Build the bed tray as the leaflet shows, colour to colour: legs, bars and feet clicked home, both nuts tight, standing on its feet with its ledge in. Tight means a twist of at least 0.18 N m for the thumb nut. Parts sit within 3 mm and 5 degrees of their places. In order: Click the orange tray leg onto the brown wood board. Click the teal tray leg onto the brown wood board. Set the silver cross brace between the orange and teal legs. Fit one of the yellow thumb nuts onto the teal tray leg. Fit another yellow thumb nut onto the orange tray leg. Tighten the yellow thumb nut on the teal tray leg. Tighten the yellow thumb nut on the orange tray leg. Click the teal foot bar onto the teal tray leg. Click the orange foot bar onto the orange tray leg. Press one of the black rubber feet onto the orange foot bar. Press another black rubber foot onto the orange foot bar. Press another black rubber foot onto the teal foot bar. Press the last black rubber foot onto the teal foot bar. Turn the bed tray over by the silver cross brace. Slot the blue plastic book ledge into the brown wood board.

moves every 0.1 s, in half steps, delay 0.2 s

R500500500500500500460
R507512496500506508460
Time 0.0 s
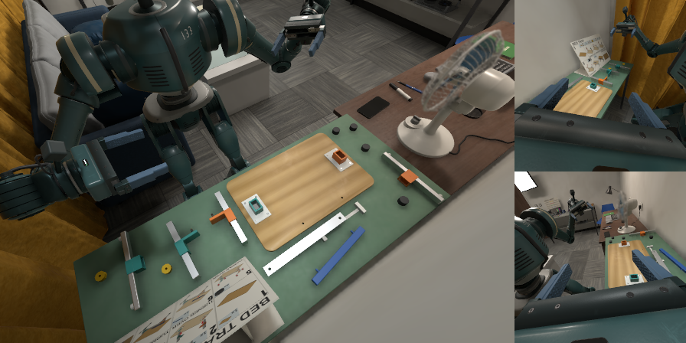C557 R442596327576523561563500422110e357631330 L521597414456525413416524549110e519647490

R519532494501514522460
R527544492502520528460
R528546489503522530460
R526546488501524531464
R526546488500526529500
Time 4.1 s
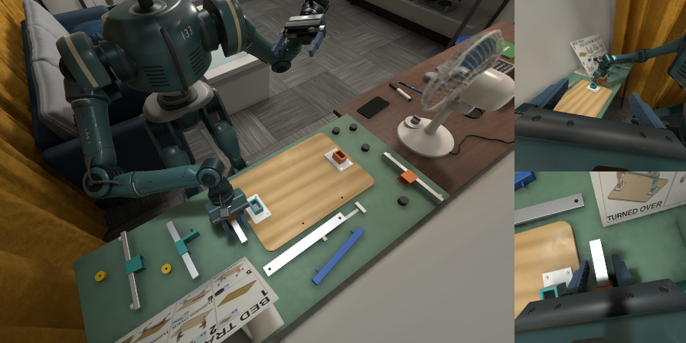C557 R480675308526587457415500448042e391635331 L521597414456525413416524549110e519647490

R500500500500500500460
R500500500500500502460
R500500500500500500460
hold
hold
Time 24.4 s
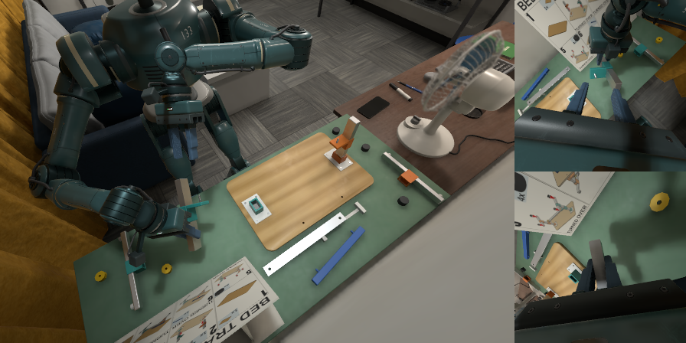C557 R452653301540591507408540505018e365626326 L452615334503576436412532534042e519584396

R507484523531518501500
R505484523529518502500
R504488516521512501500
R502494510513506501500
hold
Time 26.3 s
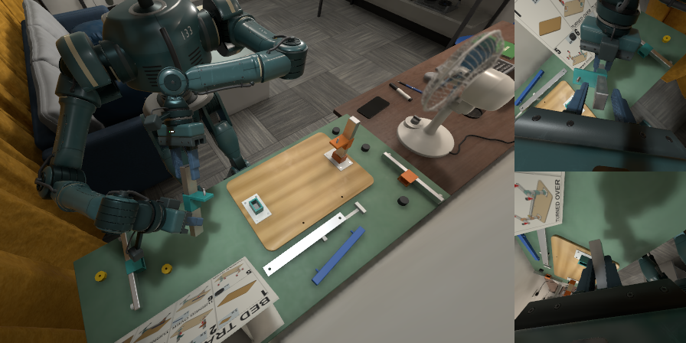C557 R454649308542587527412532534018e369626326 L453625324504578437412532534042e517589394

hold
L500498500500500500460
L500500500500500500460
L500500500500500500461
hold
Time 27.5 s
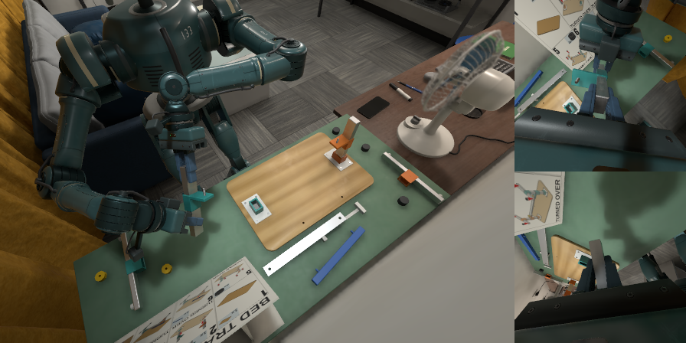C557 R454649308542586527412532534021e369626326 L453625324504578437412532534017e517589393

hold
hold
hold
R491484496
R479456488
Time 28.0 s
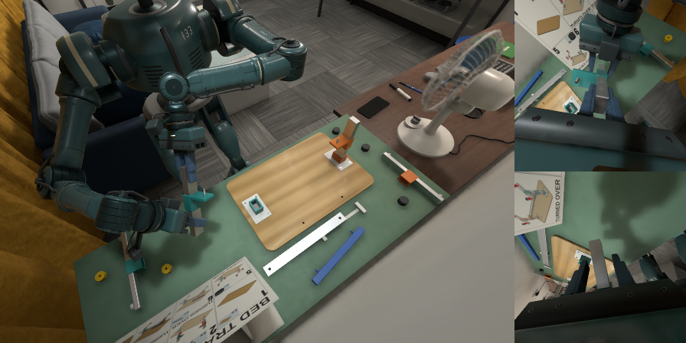C557 R454649308542586527412532534043e369626326 L453625324504578437412532534017e516589393

R469434480 L509498502503494505500
R466430479 L525496502511484514500
R474446483 L539496501519476518500
R488476492 L544498502519474518500
L542496503518474516500
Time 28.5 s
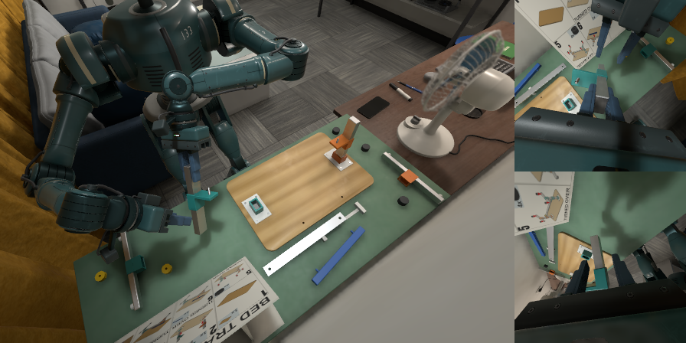C557 R447633303542587527412532534043e366619323 L459625324503584445405520525017e518590395

R500500500 L542494503520472516500
L540494503520472514500
L540496503518472514500
L542496505517472512500
L542494505519472512500
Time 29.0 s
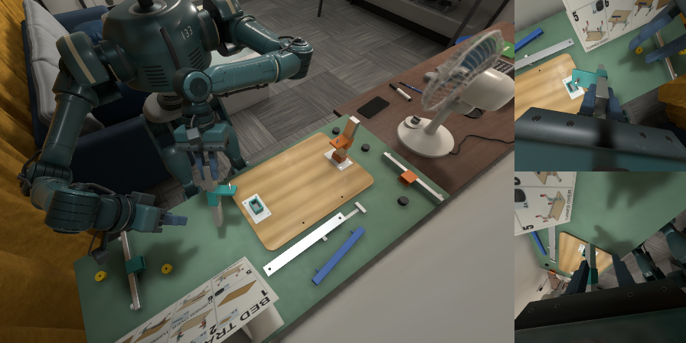C557 R447633303542587527412532534043e366619323 L469624325502592461400504504017e521590397

L540494503519470510500
L540494503518470508500
L540494503520470508500
L542494503520470508500
L540494503520470506500
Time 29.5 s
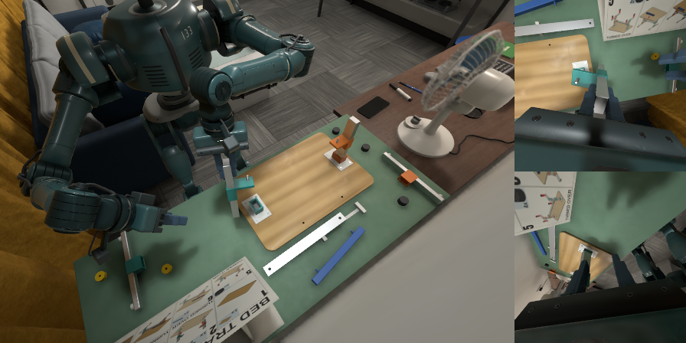C557 R447633303542587527412532534043e366619323 L481622327501598481404496473017e521589397

L542494505519470504500e493482495
L538498504517470502500e496474501
L535508502517472502500e493480497
L527516502513482501500e495496497
L513518501506492501500
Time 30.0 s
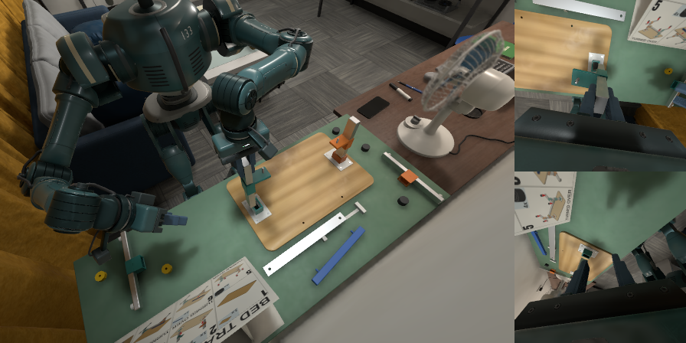C557 R447633303542587527412532534043e366619323 L491622328500600497414499449017e519584396

L502514502
L500506500
hold
hold
hold
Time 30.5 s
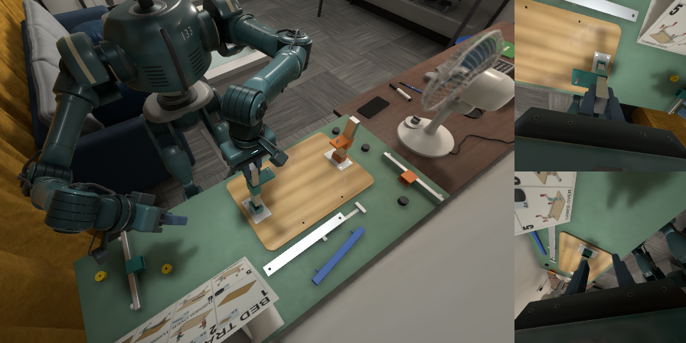C557 R447633303542587527412532534043e366619323 L492625328500600500416500446017e519586396

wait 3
L500512500500500502500
L500524500502500502500
L502524500
L500516498
L500514500
L500512500
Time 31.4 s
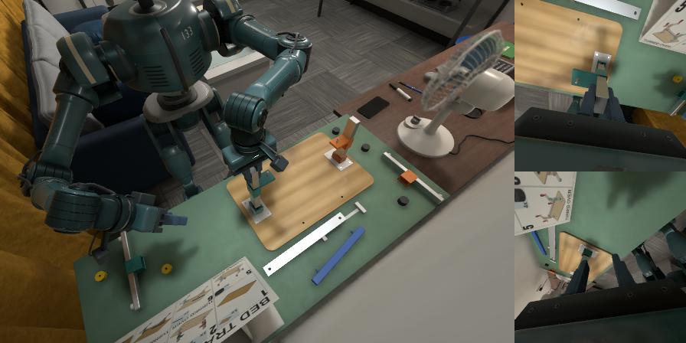C557 R447633303542587527412532534043e366619323 L492630328499600501416500446017e519588396

L500508500
hold
hold
hold
L500508500500502502500
L500516500
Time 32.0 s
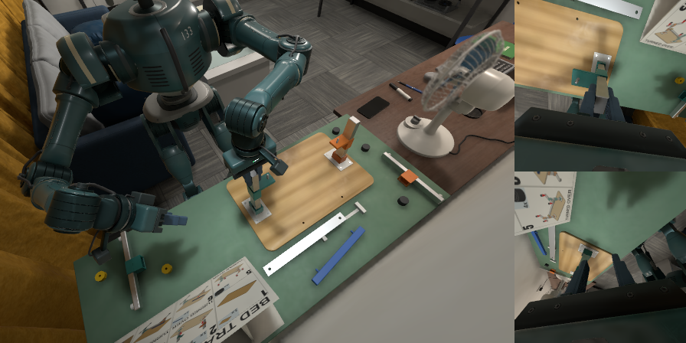C557 R447633303542587527412532534043e366619323 L492632328499600501416500446017e520589396

L498520500
L498520500
L498522500
L500520500
L500516500
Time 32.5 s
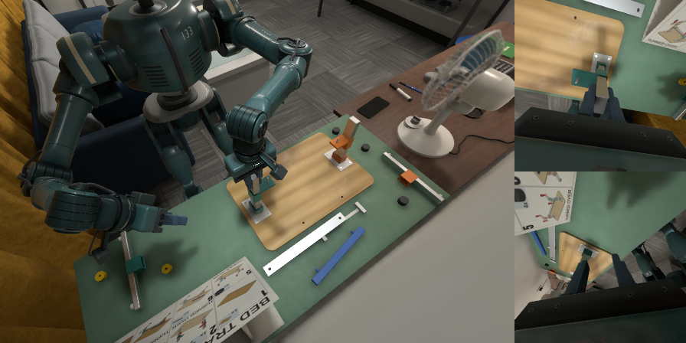C557 R447633303542587527412532534043e366619323 L492637328499600501415500447017e520591396

hold
hold
L498506500
L498498502
R500500500 L498496502
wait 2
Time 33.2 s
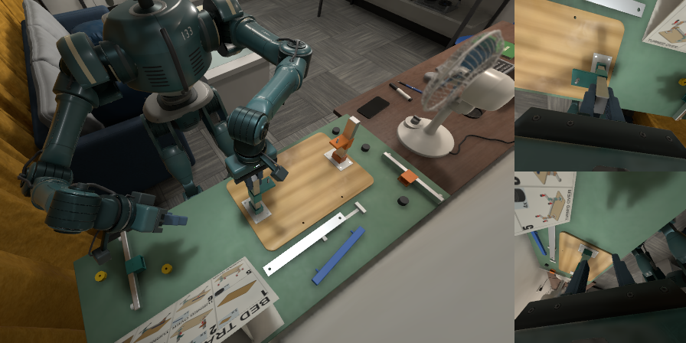C557 R447634303542587527412532534043e366619323 L493637328499600501415499447017e520592396

hold
L500498500500498500525
L500500500
hold
L500496500
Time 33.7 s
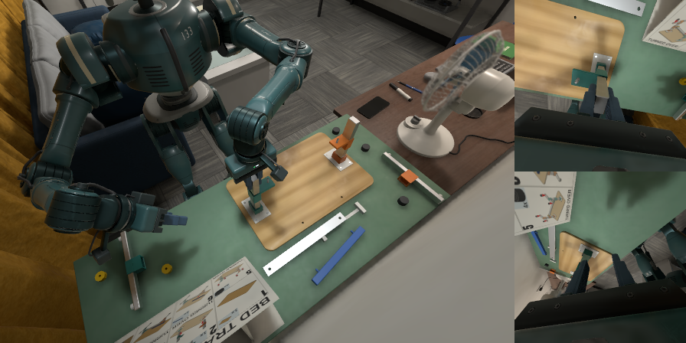C557 R447633303542587527412532534043e366619323 L492637328499600501416499446026e520591396

L500474500
L500450500
L498440500
L500442500
L500464500
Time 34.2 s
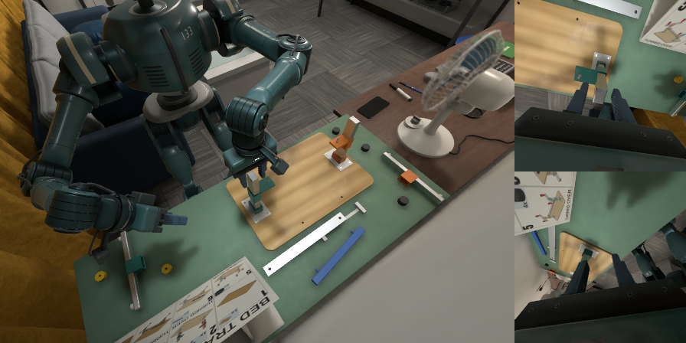C557 R447633303542587527412532534043e366619323 L492628328499600501416499446042e519587396

hold
hold
hold
L500500500 B504501500
B516502501
B532505501
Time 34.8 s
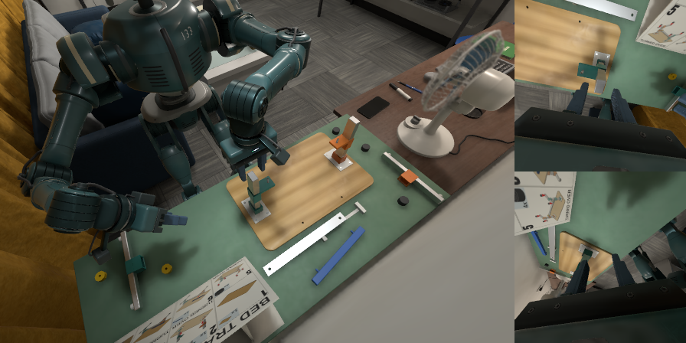C557 R447633303542587527412532534043e367619322 L492623328498600501416499446042e519584395

B545507502
B550508502
B547507502
B537505501
B523503501
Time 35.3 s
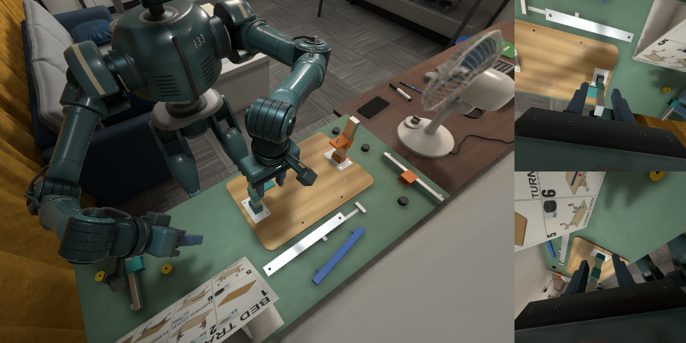C557 R461634288542587528411532534043e382619305 L507623313498600501416499446042e534584379

hold
hold
hold
hold
hold
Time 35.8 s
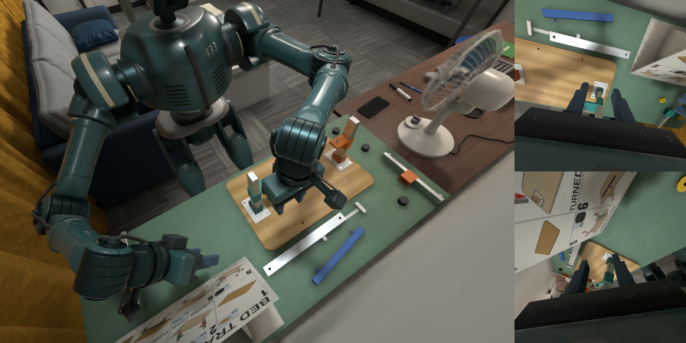C557 R467633282542587528411532533043e386619301 L512623307498600501416499446042e538584375

hold
hold
L501512496498516502503
L504526489495530505500
L506532488493536506496
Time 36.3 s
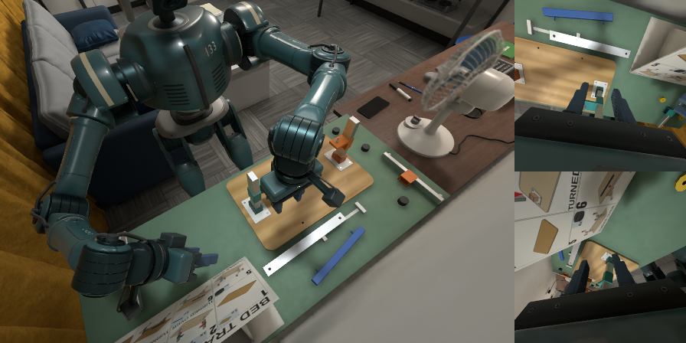C557 R467633282542587528411532533043e386619301 L512624306498600501414499450045e538585375

L504532489493538506500
L504530489493536506500
L504530489493536506500
L504530489493536504500
L504530489493536504500
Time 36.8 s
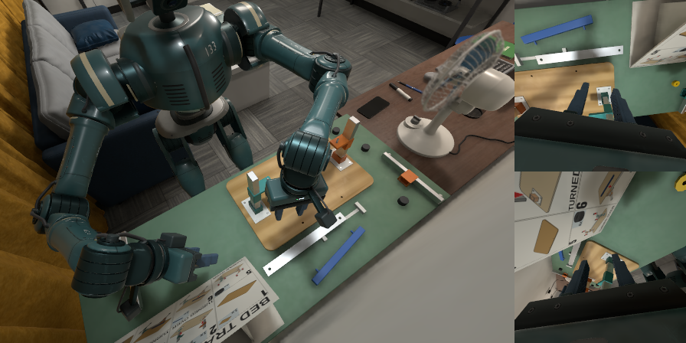C557 R467633282542587528411532533043e386619301 L514632303492600496402491482041e540591376

L504530489493534504500
L504530489490534502500
L504530489490536502500
L504528489490536502500
L504530489490534502500
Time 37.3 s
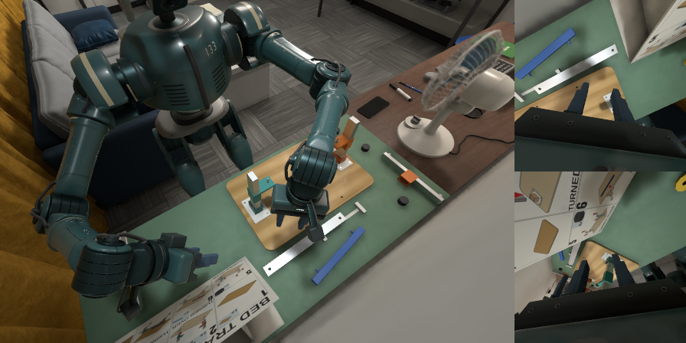C557 R467633282542587528411532533043e386619301 L515641300487599492402488517041e541596376

L504530489490534502500
L504530489488536503500
L506528488488536503500
L504530489488534501500
L501530487488534501500
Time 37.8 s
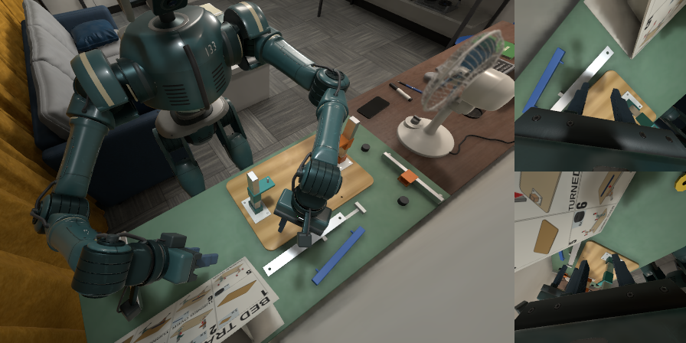C557 R467633282542587528411532533043e386619301 L516650297480597487415490552041e542601377

L504530489488534501500
L504528489486536501500
L504528489485534499500
L504528489487532499500
L502520491492524500500
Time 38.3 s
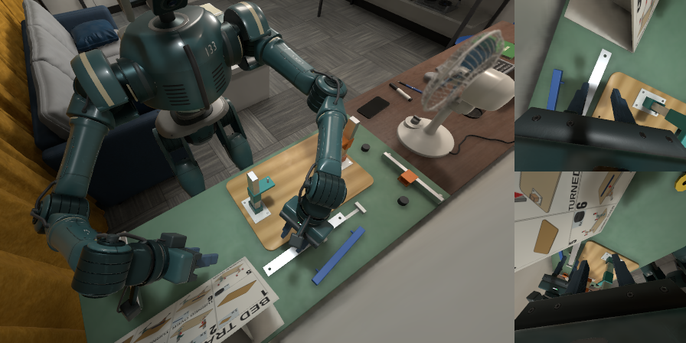C557 R467633282542587528411532533043e386619301 L517657294475595482434497575041e542606378

L501512496494514499500
L502504498
hold
hold
hold
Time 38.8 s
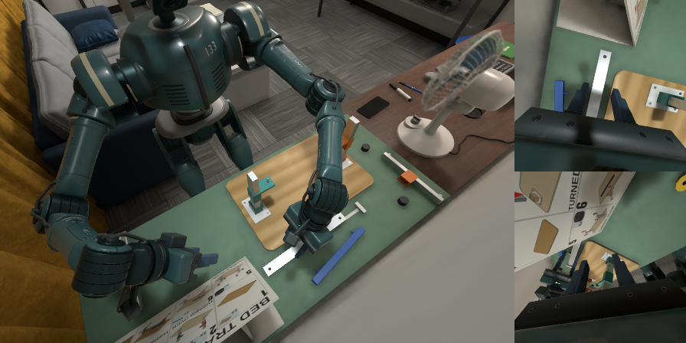C557 R467633282542587528411532533043e386619301 L517660293473594480444501583041e541608378

hold
L493526495504502501500
L488550491506502501500
L488556491504502501500
L492548492502500502500
L494540493502500500500
L493534495
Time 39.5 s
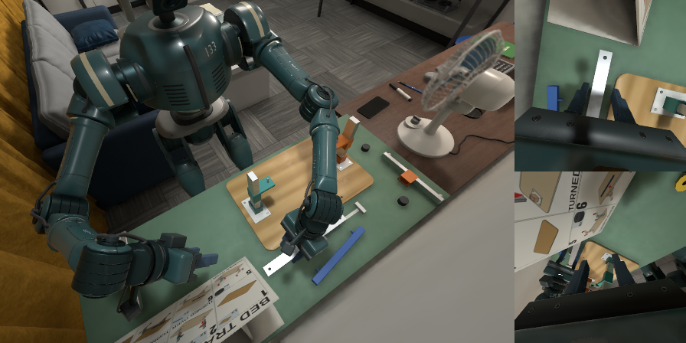C557 R467633282542587528411532533043e386619301 L515671291472595484445498584041e535612374

L496520499500500500500
hold
hold
L500500498500500500460
hold
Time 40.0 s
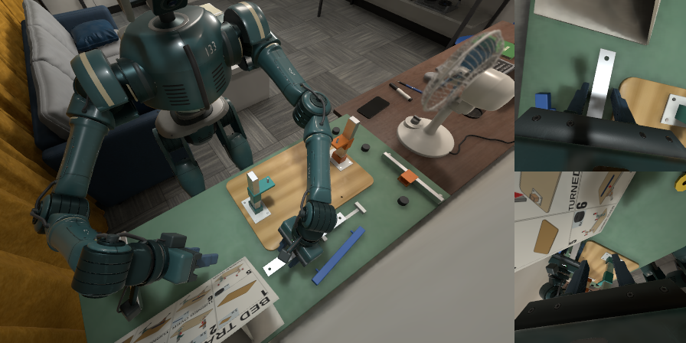C557 R467633282542587528411532533043e386619301 L514676291472595485445497584041e533614373

L500498500
hold
hold
hold
hold
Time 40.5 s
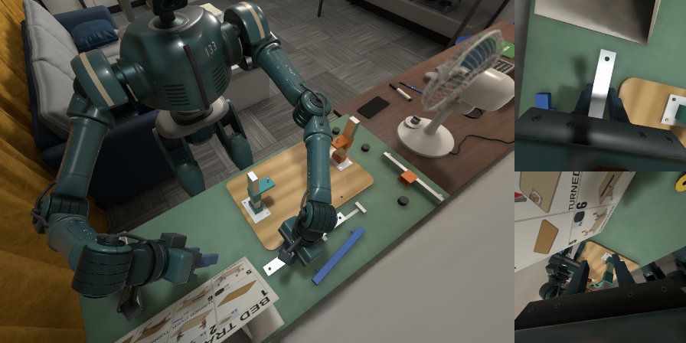C557 R467633282542587528411532533043e386619301 L514676291472595485445497584027e532614373

hold
L500466502
L503432503
L510410508
L516406517
L521400530
L524402542498500502500
